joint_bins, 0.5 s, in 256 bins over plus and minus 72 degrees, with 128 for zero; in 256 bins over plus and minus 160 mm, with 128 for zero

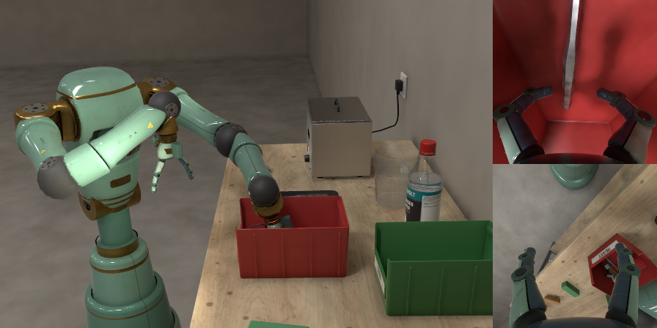R joints 83 19 -63 105 86 -115 -8, 357 -14 1094, 0 0 -100, 0 100 0, 83, tips 0 -50 96, 0 49 97. L joints 74 15 -75 48 56 -81 -12, 550 135 915, 18 17 -97, -70 71 0, 42, tips 0 27 85, 0 -26 85. Torso joints 430. Camera 1273 -592 1562, -70 61 -38, 67 74 -5

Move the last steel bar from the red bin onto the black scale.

128 128 128 128 128 128 128 255 128 128 128 128 128 128 128 126 128 124 128 129 127 78 128 124 128 128 131 128 128
